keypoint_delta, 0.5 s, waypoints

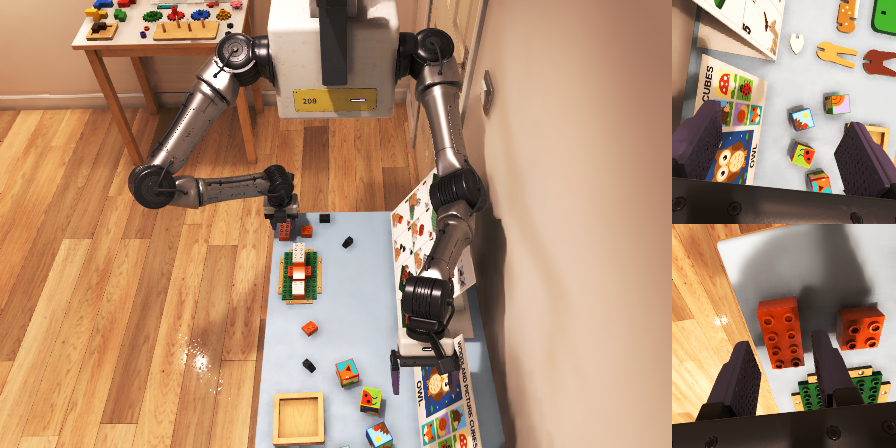R -182 1238 1025, 0 100 0, 100 0 0, 45. L 141 978 417, 0 82 -57, -100 0 0, 94. Base. Camera 1285, -2 77 64, 100 2 0

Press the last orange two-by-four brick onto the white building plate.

R498516500500500502500500498 L500501499 B500500500
